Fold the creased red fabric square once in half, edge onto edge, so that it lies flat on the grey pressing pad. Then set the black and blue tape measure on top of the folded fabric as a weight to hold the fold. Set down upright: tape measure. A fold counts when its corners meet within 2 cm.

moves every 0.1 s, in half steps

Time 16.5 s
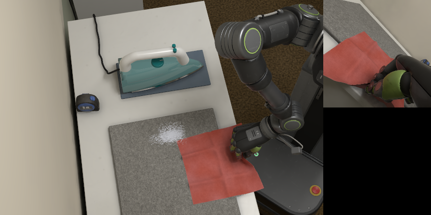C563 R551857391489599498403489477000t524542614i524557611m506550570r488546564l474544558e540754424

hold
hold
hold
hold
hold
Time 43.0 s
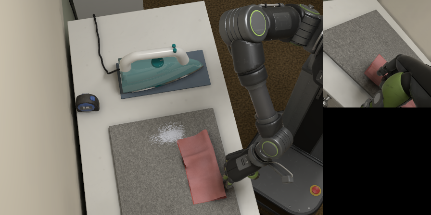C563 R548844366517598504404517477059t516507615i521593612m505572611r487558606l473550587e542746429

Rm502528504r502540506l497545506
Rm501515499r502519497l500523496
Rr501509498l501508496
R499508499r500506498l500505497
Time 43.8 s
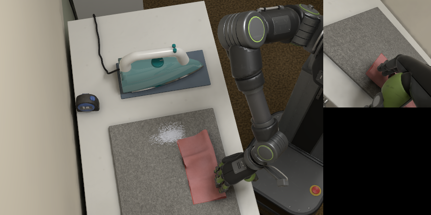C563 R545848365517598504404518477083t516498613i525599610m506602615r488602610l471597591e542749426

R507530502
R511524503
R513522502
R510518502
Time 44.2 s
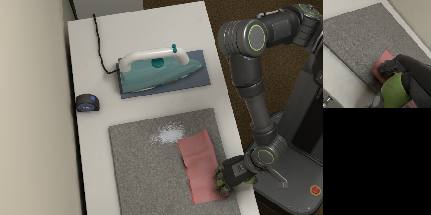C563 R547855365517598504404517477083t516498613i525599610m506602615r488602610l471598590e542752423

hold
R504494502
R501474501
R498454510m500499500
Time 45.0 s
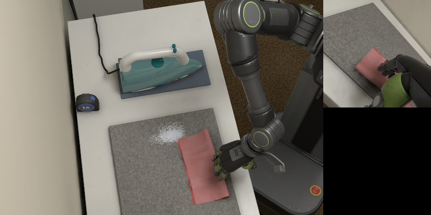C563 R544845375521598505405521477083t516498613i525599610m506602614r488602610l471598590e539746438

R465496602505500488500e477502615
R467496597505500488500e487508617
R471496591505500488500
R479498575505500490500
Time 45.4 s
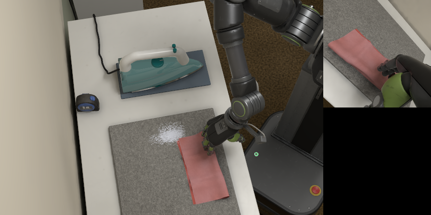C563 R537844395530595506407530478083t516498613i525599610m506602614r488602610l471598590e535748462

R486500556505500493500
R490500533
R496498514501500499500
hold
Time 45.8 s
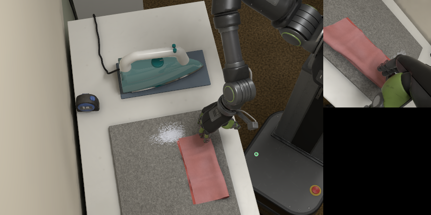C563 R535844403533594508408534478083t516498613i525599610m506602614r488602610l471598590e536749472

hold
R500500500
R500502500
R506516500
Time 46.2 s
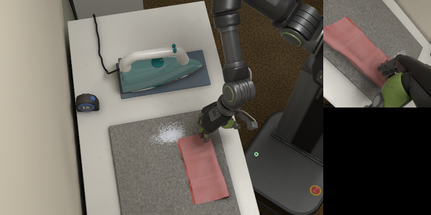C563 R535844403533594508409534478083t516498613i525599610m506602614r488602610l471598590e536749472

R511530501
R513536502
R511534501
R511530501
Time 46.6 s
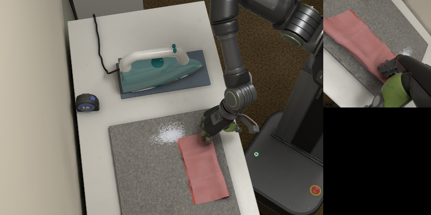C563 R537852404533594508409534478083t516498613i525599610m506602614r488602610l471598590e534751468

R510526502
R507516502
R504504502
R503490500
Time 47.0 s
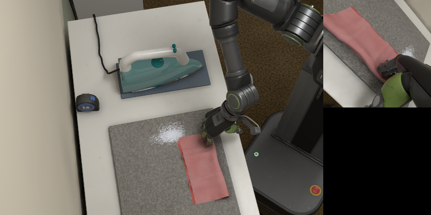C563 R538854404532594508408533478083t516498613i525599610m506603614r488602610l471598590e533752466

R500474500
R492456497
R488448495
R482450495
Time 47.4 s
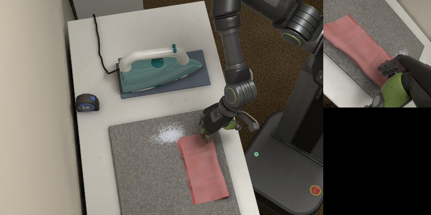C563 R536845403533594508408534478083t516498613i525599610m506602614r488602610l471598590e536749470

R482460495e519476509
R486474496e517476498
hold
hold
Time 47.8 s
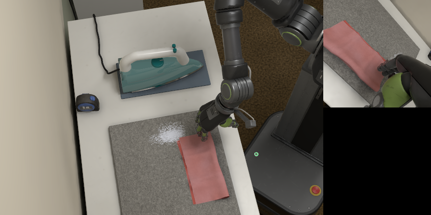C563 R533841403533594508409534478083t516498613i525599610m506602614r488602610l471598590e539745471

R501500499
hold
R501498501501500499500t500506500i500495501m500494500r500495501l501496502e520468477
R498494504500504500500m500489500r500489501l501492504e561418437
R491488502498506504500t500506500i500495501m500494500r500492501e592398411
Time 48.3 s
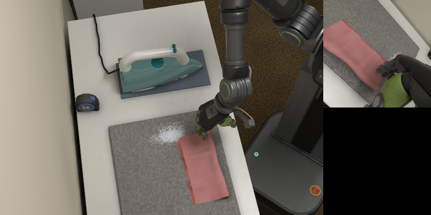C563 R532841404533594507408534479074t516503613i525592612m506595614r488594611l471593593e544738466

R486486502497508506500t500505500i500497501m500495500r500495500e587424424
R483484505497510506500t500502500m500499500l500501500e575450440
R471478513497516506500t500507500i500497500m500497500r500499500l500499500e591456431
R459468518494520508500t500503500i500501500l500502499e607462419
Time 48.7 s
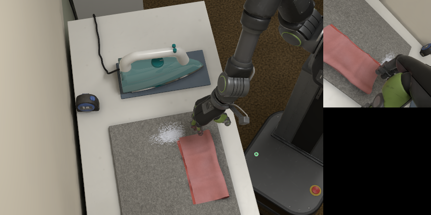C563 R527837405530595503406530487066t516508613i525589613m506592614r488592611l472591594e562725451

R450458516492526512500t500505500i500499500l500499501e604478425
R441448518491530517500t500510500i500497501m500497500e588490439
R437448522491532517500t499500500i500501500m500499500l500498501e559498461
R434452525491532517500t500498500
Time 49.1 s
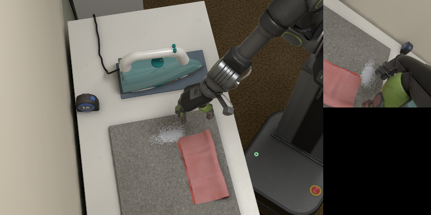C563 R515827409519598491402520505060t516513613i525589613m506590614r488592611l472589595e579722439

R434456525491534517500m500501500
R435462526491534517500
R436470525491534517500e492504491
R435478524491534517500e482508486
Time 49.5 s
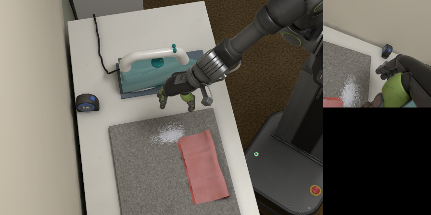C563 R502821414507598482404511524065t516509613i525591612m506591614r488592611l472589595e580723437

R432486523489532515500e477512478
R432494523491532517500e473516467
R432498523491534517500e469520463
R434500525491534517500e469524460
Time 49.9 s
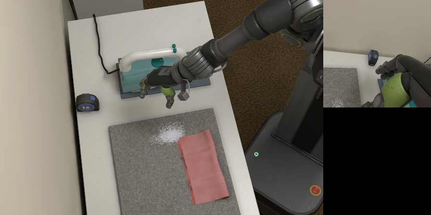C563 R488819419492597476411504546065t516509613i525591612m506591614r488592611l472589595e574725432

R434500525491534517500e467526460
R432500526491534517500e464530463
R432500523491532517500e464532466
R432500523491532517500e462534470
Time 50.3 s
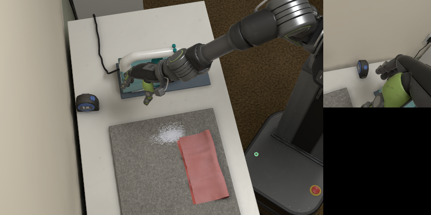C563 R471819424474593473426498567065t516509613i525591612m506591614r488592611l472589595e567731425

R432498523491534517500e457534474
R432500523491534517500e456536481
R434500525491534517500e454538485
R432500523491534517500e452538492
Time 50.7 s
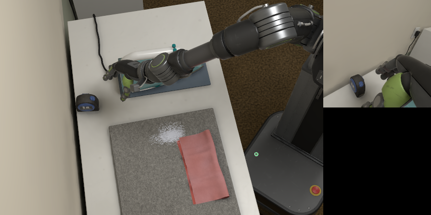C563 R456819429458587475444496583065t516509613i525591612m506591614r488592611l472589595e558738422

R432500523489534518500e451540496
R432502523489534518500e449546497
R435512524491534517500e449554497
R439528522491532517500e446564500
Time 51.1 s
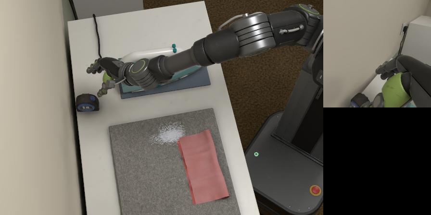C563 R444820434445581480463497593065t516509613i525591612m506591614r488592611l472589595e547746422

R455552516492528515500
R475572509494522511500
R493576501497516508500e472564490
R501560499497510506500e482546495
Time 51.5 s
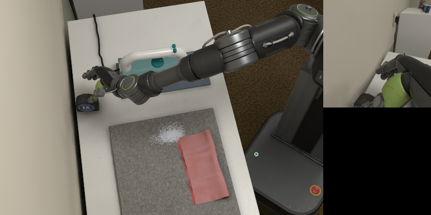C563 R436835436435575487480499598065t516509613i525591612m506591614r488592611l472589595e539761420

R504534502
R504514502
hold
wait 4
R503496500
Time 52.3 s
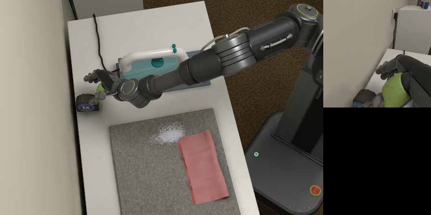C563 R436838436434574487480500598065t516509613i525591612m506591614r488592611l472589595e538764420

hold
hold
hold
R497512500
R493528498500502500500
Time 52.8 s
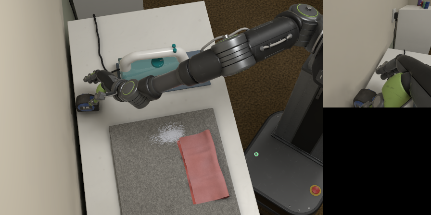C563 R436840436435574487481500598065t516509613i525591612m506591614r488592611l472589595e538765420

R489540499
R487544498499502501500
R486546496500502503500
R488544495501502501500
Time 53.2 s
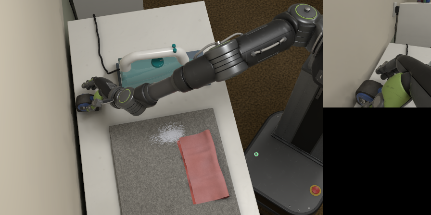C563 R433848435434574488482500598065t516509613i525591612m506591614r488592611l472589595e534774422

R490538498500502500500
R492528500
R496514501
R500502500
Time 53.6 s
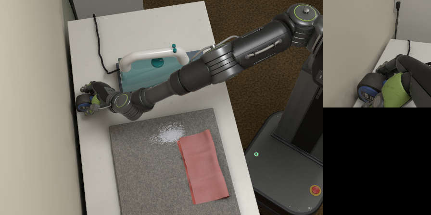C563 R431854435434574489483500599065t516509613i525591612m506591614r488592611l472589595e532782424

hold
hold
hold
Rt500506500i500495501m500494500r500494500l500495502
R503498500t500512500i500489501m500489500r500488500l500490503
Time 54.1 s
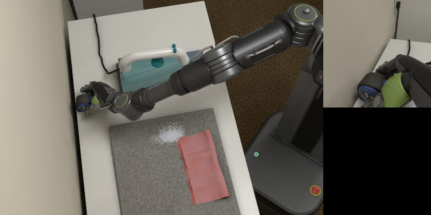C563 R431854435434574489483500599064t516510613i525590613m506590614r488591611l472588596e532782424

Rt500512500i500488501m500488500r500487500l501489503
Rt500511500i500489501m500488500r500488500l501490502
Rt500510500i500493500m500488500r500488500l501491502
Rt500509500i500493500m500488500r500489500l500491501
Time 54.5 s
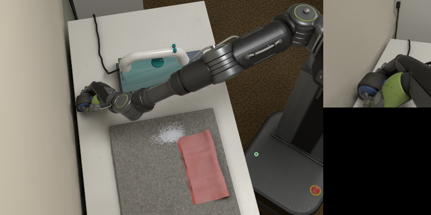C563 R431854435434574489483500599037t516523613i525577614m506576614r489576611l472575599e532782424

Rt500510500i500491500m500495500r500495500l500497500
Rt500501500m500498500r500496500l500497500
Rt500503499i500504500m500498499r500499500l500501500
Rt501512496i500501500m500495498
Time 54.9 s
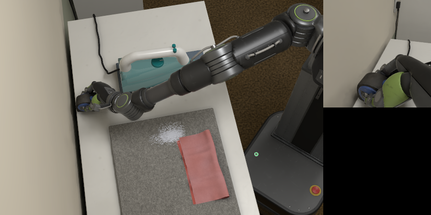C563 R431854435434574489483500599030t516526614i525572614m506571615r489569611l473568599e532782424

Rt502521493i499497500m500493498
Rt502522492i499493499r500497499
Rt502520493i499492499m500491498r500496499l499500500
Ri500491499m500490497l500499500
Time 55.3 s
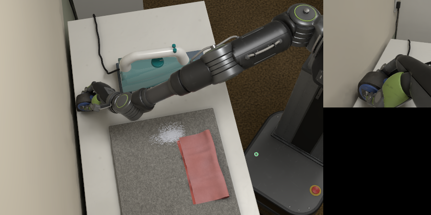C563 R431854435434574489483500599027t517529613i524574614m506572615r489570611l472569599e532782424

hold
hold
hold
hold
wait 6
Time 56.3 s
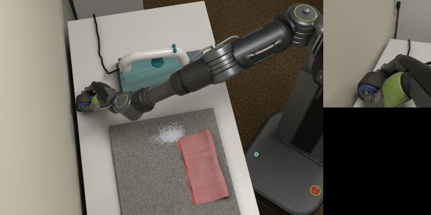C563 R431854435434574489483500599027t517529613i525573614m506571614r489569611l473567599e532782424

R503488500
R504472502
R508452500
R517438504e512446486
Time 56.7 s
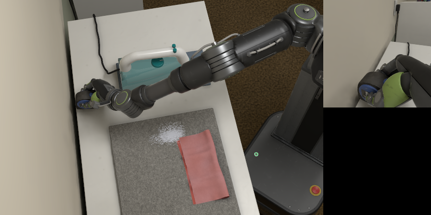C563 R431850435434574488483500599027t517529613i525573614m506571614r489569611l473567599e533777424

R521434502e516446482
R520444504e518452490
R514462504
hold
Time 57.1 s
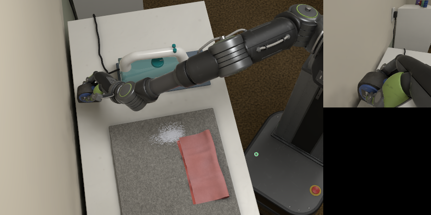C563 R434840436434574488483500599027t517529613i525573614m506571614r489569611l473567599e536767421

R504492502
hold
hold
hold
hold
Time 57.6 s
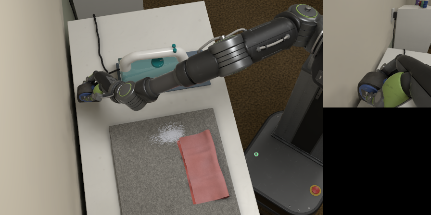C563 R434839436434574489483500599027t517529613i525573614m506571614r489569611l473567599e537767421

R520496490
R541494477
R567492461500496500500
R585492453
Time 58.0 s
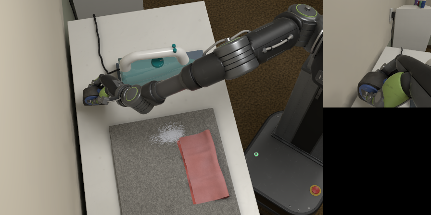C563 R441839432434574488482500598027t517529613i525573614m506571614r489569611l473567599e541763416

R595494447500494500500e571472444
R596494445
R598494447500496500500
R599494446500494500500e565462479
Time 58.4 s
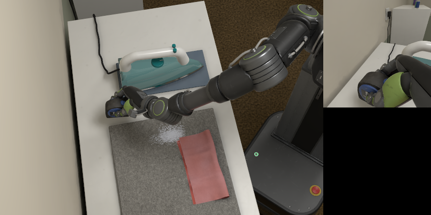C563 R460838420434574486479500598027t517529613i525573614m506571614r489569611l473567599e557757406

R601494444501494499500e554458494
R598494444501496499500t501519494e542456505
R598494444500496500500e535458512
R596496443500494500500e525458518
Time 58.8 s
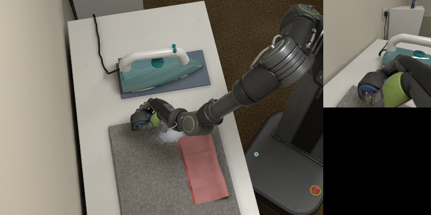C563 R479838409435574484475499597027t516529613i525573614m506571614r489569611l473567599e567749406

R598496441500494500500e516462521
R599494443499494499500e507466523
R599494443499494499500e499472525
R596494443500494500500e501484516
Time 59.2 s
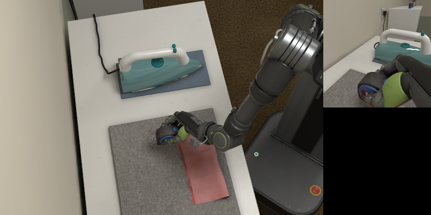C563 R499837398436574481471499596027t516528613i525573614m506571614r489569611l473567599e569742410

R598496441500494500500e504492507
R595498444e507498499
R588508448499496499500e505510490
R577522454499496499500e495520483
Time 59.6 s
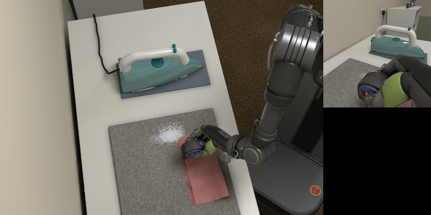C563 R517837387436574479468499595027t516528613i525573614m506571614r489569611l473567599e571742410

R553540469e490532477
R525550486e479540476
R507548496e473540482
R503536500e479530489
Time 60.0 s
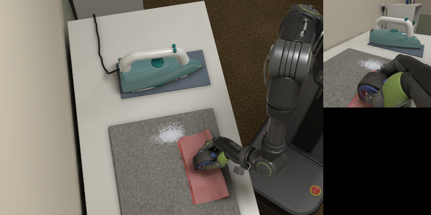C563 R524846383437574478467499594027t516528613i525573614m506571614r489569611l473567599e567749405

R504526502e489522491
R504518502500498500500
hold
R503500500
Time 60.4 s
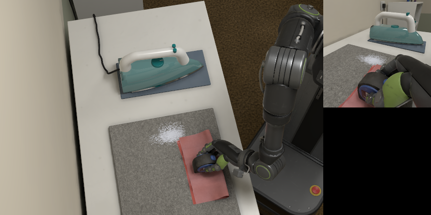C563 R524851383437574478466499594027t516528613i525573614m506571614r489569611l473567599e566753404

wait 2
R503500500t501510498i500497500m500495499r500498500
Rt499500500i500499500m500499500r500499500l500501500
Rt500499500i500501500m500501500r500501500
Rt500499500i500502500m500502500r500502500l500502500
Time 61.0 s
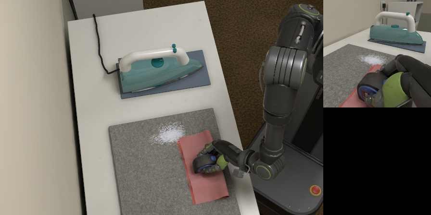C563 R524851382437574478466500594030t516526614i525572614m507571615r489569611l473568599e566753404

Rt500499500i500503500m500503500r500503500l500503500
Rt500499499i500504500m500504500r500504500l500504500
R501498501t500491500i500512500m500510500r500511500l500512498
Rt500487500i500518499m500514500r500514500l500515497
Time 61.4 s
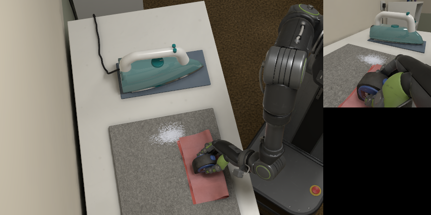C563 R524851383437574478466500594036t516524613i525575614m507576615r489574611l473572599e566753404

Rt500483500i500519498m500517500r500519500l500517496
Rt500485500i500516497m500516500r500516500l499517495
Ri500508498
Ri500503500r500505500
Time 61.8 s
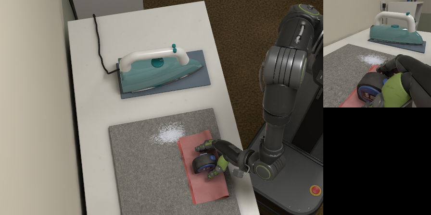C563 R524851383437574478466500594073t516506613i525595611m507595615r488595612l472591594e566753404

Rr500502500
hold
hold
hold
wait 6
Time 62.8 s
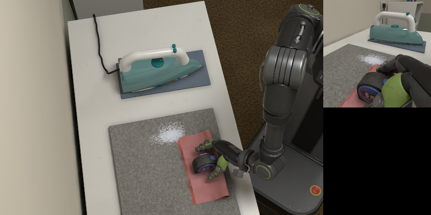C563 R524851383437574478466500594075t516504613i525594612m507596615r488597612l472593593e566753404

R504490502
R511474503
R518454505
R524440508
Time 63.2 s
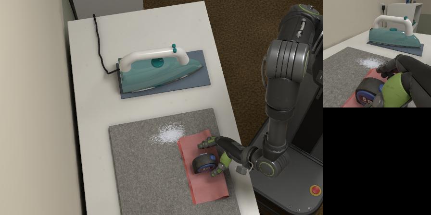C563 R526845383437574478466500594075t516504613i525594612m507597615r488597612l472593593e566749406

R528428510
R529420511
R529422511
R526430508
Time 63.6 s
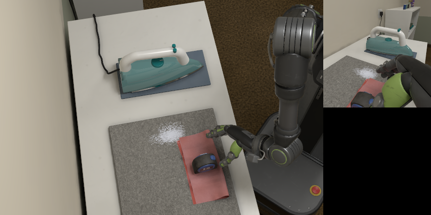C563 R532830385437574477466500594075t516504613i525594612m507597615r488597612l472594593e569738414

R521444508
R515458505
R510474502
hold
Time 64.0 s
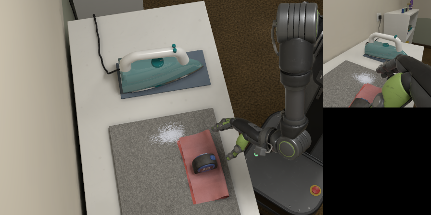C563 R534822386437574478466500594075t516504613i525594612m507597615r488597612l472594593e570733420

hold
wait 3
R500500500
hold
hold
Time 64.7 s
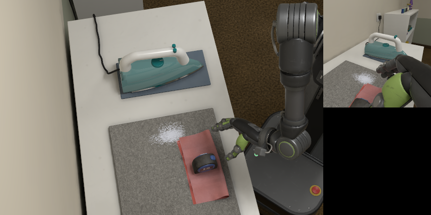C563 R534822386437574478466500594075t516504613i525594612m507597615r488597612l472594593e570733420

hold
hold
hold
hold
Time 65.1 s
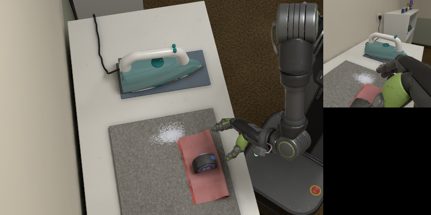C563 R534822386437574478466500594075t516504613i525594612m507597615r488597612l472594593e570733420

hold
hold
